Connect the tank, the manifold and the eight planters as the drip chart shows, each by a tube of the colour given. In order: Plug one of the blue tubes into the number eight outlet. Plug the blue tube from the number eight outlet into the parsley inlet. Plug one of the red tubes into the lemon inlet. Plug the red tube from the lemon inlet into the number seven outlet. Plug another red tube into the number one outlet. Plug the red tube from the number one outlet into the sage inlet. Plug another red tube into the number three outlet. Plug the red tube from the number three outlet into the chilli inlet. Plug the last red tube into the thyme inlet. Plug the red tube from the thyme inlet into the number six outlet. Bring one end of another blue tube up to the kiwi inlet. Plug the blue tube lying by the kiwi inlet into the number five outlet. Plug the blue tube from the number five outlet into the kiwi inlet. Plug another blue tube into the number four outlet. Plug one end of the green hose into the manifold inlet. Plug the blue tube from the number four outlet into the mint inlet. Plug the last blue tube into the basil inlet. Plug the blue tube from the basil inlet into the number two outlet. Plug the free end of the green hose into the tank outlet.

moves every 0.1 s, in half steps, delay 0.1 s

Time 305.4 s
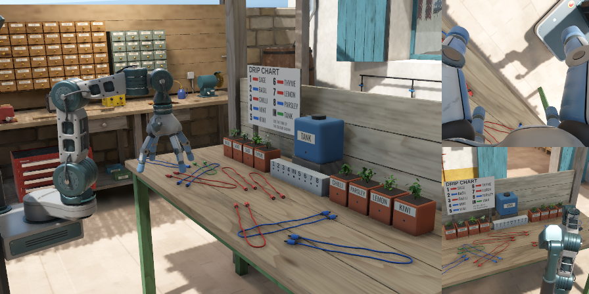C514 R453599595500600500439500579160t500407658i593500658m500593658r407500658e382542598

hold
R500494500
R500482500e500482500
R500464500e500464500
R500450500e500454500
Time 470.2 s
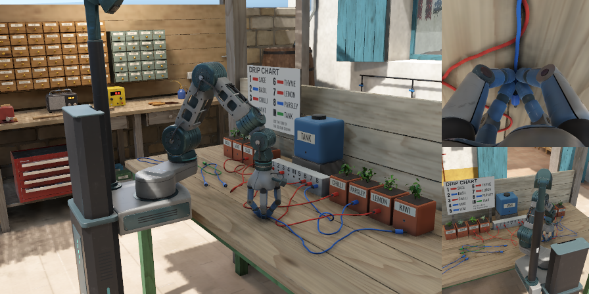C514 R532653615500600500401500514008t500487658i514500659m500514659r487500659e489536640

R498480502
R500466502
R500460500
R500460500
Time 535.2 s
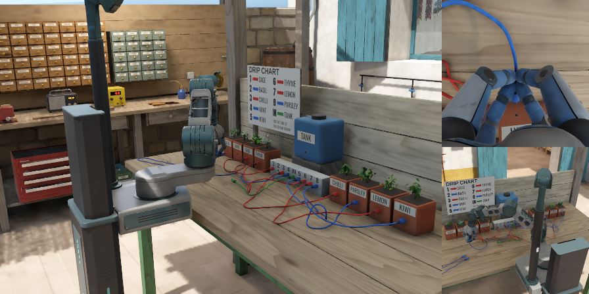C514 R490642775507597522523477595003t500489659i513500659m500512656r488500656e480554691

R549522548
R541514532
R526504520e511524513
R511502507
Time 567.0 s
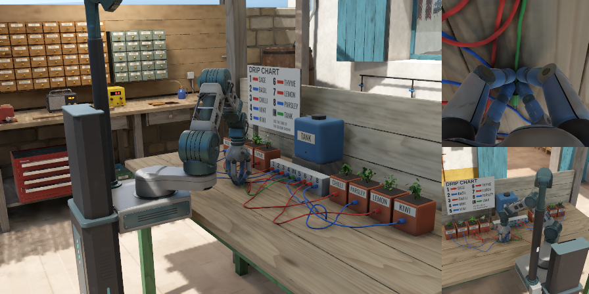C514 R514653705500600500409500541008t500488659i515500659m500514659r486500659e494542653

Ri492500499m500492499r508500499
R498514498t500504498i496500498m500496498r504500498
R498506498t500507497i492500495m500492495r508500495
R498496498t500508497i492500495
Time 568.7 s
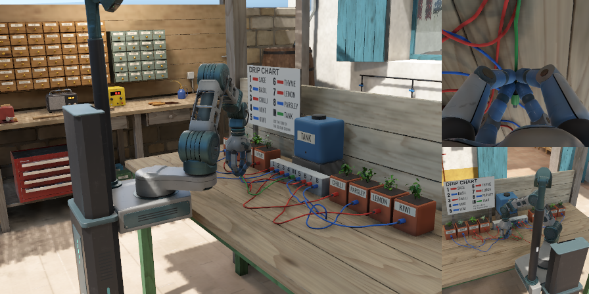C514 R515641701500600500410500544006t500489659i513500658m500513659r487500659e492537645

R531454423502542498500
R535452420502548500500
R541452424500550500500
R545454427500552500500
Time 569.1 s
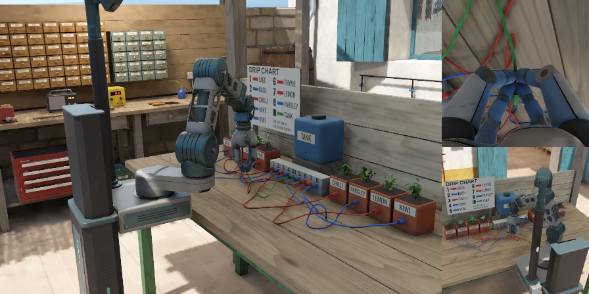C514 R521631685502600502426500567005t500489659i513500659m500513659r488500659e490531629

R550456433502554500500
R552460439502556498500
R561462448500556498500
R570466459500556500500
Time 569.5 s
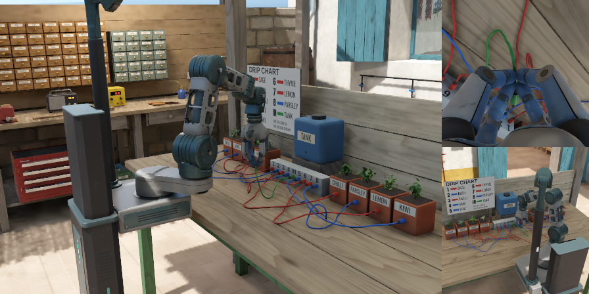C514 R531623672502600502453499588005t500489659i513500659m500513659r488500659e488528618

R580476478502554500500
R587488502502552500500
R582498536502550500500e556526543
R568508564502546500500
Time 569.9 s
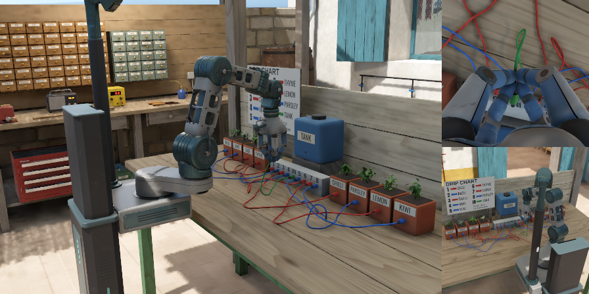C514 R549616666504600502497498600005t500489659i513500659m500513659r488500659e494530619

R554516579502536500500
R545518590502526498500
R538518585502514498500
R535516571
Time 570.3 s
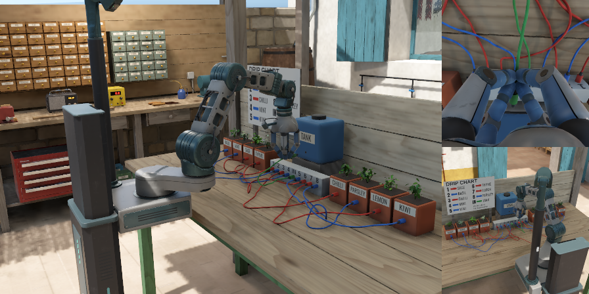C514 R561619681503600502525497597005t500489659i513500659m500513659r488500659e506537633

R531510551
R525506534500500498500
R514502517
hold
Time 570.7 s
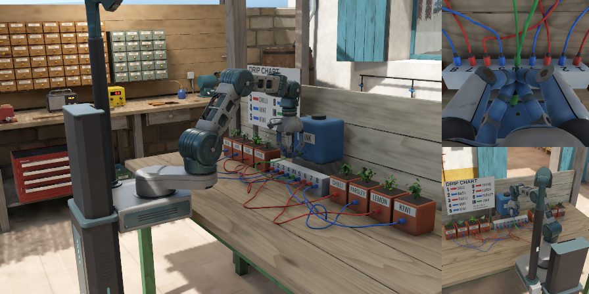C514 R567621692504600502527497596005t500489659i513500659m500513659r488500659e513543644

R500500500
hold
hold
hold
R507500505500488500500
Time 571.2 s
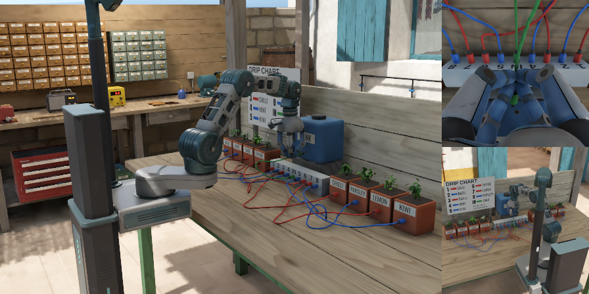C514 R569622694504600502528496596005t500489659i513500659m500513659r488500659e513543645

R515500509500480498500
R515500511500486498500
R513500507500494500500
R511500505
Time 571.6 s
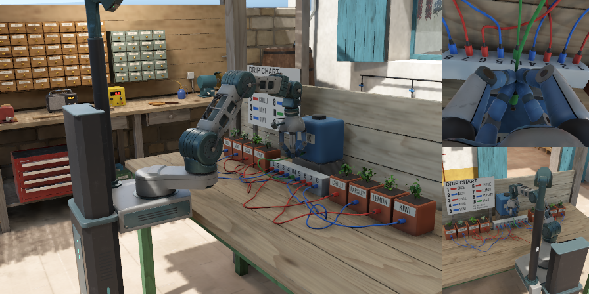C514 R571621695505600503518496598005t500489659i513500659m500513659r488500659e514544646

R509498507
R505498506
hold
hold
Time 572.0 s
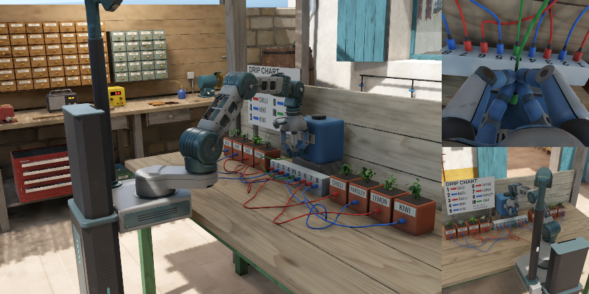C514 R572621696504600503517497598005t500489659i513500659m500513659r488500659e516546648

hold
R504498498502500496500t500508496i489500494m500489494r511500494
R506498497503500494500t500511494i485500491m500484491r516500491
R508498501503500494500t500512494i484500491m500483491r517500491
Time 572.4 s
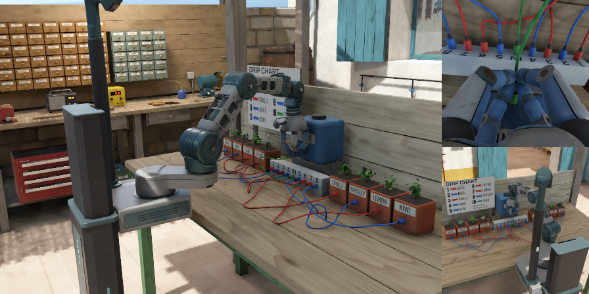C514 R573621696505600503518496598004t500489658i513500659m500513659r488500659e515545647

R511500507503500494500
R513502511505500491500
R515500509505500491500
R517498508
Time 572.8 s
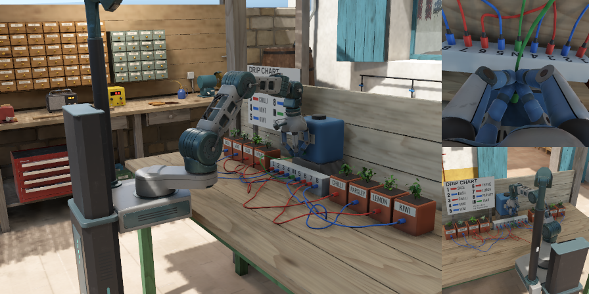C514 R574622697510599505517493598003t500490658i512500658m500512658r488500659e514545647

R519500510
hold
Rr517500491
hold
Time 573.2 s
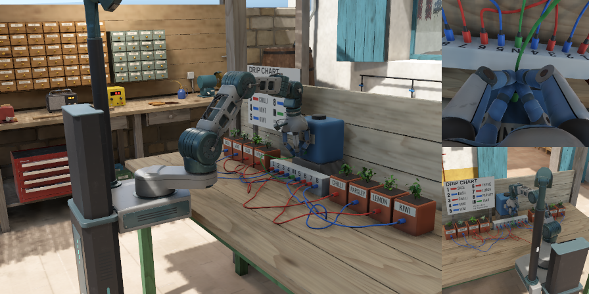C514 R575621698511599506517492598003t500490658i512500658m500512658r488500659e515545647

hold
R502500502
R494500497t500513492i481500489m500480488r520500488
R496500496t500507494i488500492m500486491r513500491
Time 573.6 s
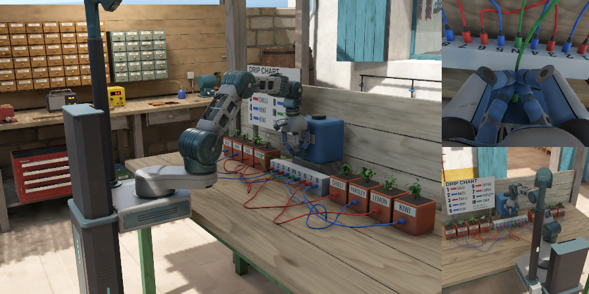C514 R575621697512599507517491598003t500490658i512500658m500512659r488500659e514544647

Rt500497498i500500497m500499496r501500496
Rt500490500i508500500m500507499r492500499
Rt500489501i509500501m500509500r490500500
Rt500490501i510500501m500509500r490500500
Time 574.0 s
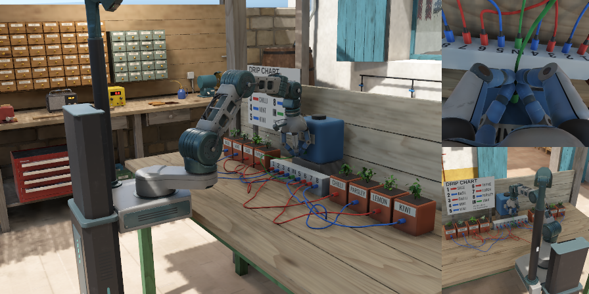C514 R575621697512599507517491598008t500487656i513500656m500514657r487500657e513544646

R498500500t500496500i508500501m500504500r495500500
Rt500499500i504500500m500501500r499500500
R498496500t500501500i500500501
R489484495i498500500
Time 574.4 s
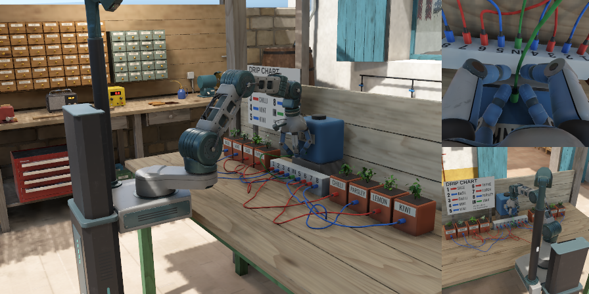C514 R574621697512599507517491598024t500478657i523500657m500522657r478500657e513544645

R475472486
R453464474498500502500
R434462466496500504500t500493500i506500500m500506500r494500500
R422464459495500509500t500486500i513500500m500513500r487500500
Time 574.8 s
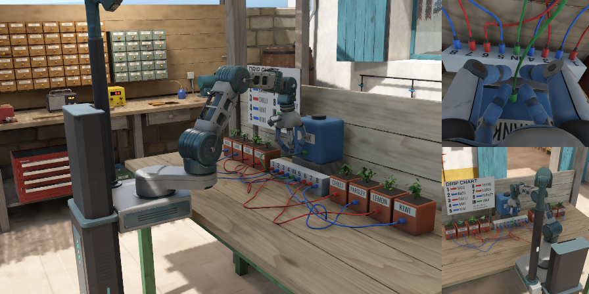C514 R567615693512599506517492598023t500479657i522500658m500521657r479500657e509539642

R415464454495500511500e455472448
R419460454493500513500
R428456459493500513500r496500500
R443454469495500511500
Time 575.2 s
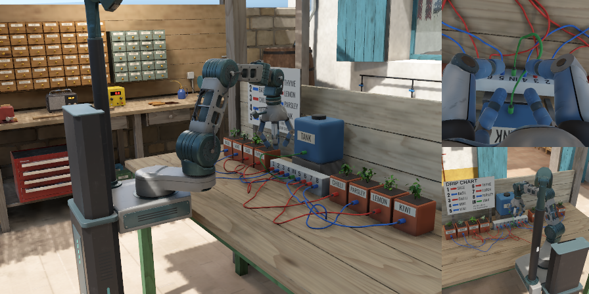C514 R550607684505600503518496598049t500466657i534500658m500534657r466500657e499533631

R456456476495500509500m500501500
R470460483
R483468490498500504500
R493480495
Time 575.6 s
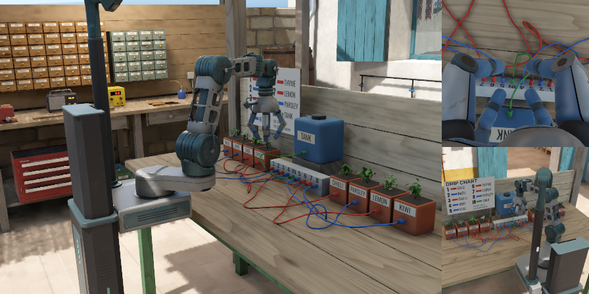C514 R541598679501600500518499598050t500465657i534500658m500535657r465500657e493529625

hold
hold
hold
hold
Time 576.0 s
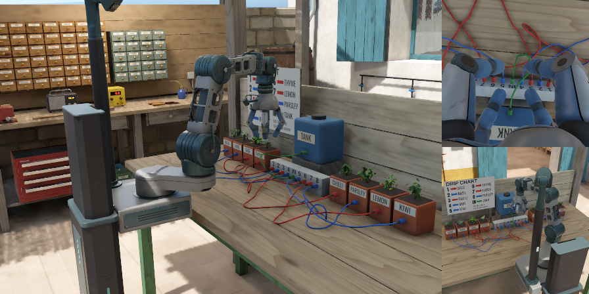C514 R541596678500600500518500598050t500465657i534500658m500535657r465500657e493529625

hold
hold
hold
hold
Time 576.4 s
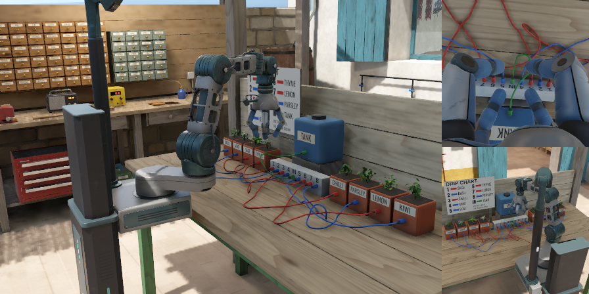C514 R541596678500600500518500598050t500465657i534500658m500535657r465500657e493529625

hold
hold
hold
hold
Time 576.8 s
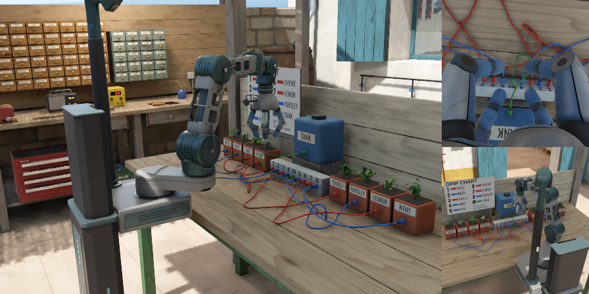C514 R541596678500600500518500598050t500465657i534500658m500535657r465500657e493529625

done
